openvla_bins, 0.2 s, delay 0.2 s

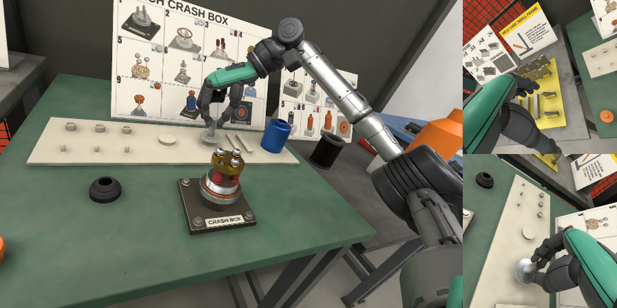R -37 -76 491, -27 81 52, -96 -18 -21, 9, tips 15 35 124, 24 59 126, 7 58 125, -10 41 59, -22 41 54. L -236 -109 18, -27 82 51, 61 56 -56, 96, tips 15 12 123, 21 -106 124, 4 -106 125, -13 -107 122, -28 -104 102. Base. Head -42 14. Camera 269, 27 -81 -51

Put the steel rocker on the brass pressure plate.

130 117 121 128 128 128 0 128 129 127 128 128 128 128 128 127 128 128 128 128 128 128 128 128 128 128 128 128 255 128 128 128 128 128 128 128 128 128 128 128 128 128 128 128 128 128 128 128 128
